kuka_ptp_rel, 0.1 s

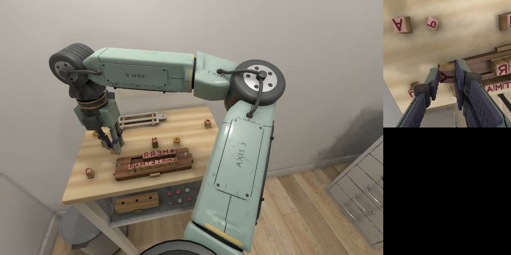R joints 40 111 -77 112 -65 93 90, 624 152 81, -1 0 -100, -25 -97 0, 21. Torso joints 579. Base. Camera 237 -16 474, 72 -14 -68, -19 -98 0

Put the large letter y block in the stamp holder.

PTP_REL {A1 0.57, A2 -0.35, A3 0.39, A4 0.41, A5 -0.15, A6 0.27, A7 3.82}
GRIP(17.7)
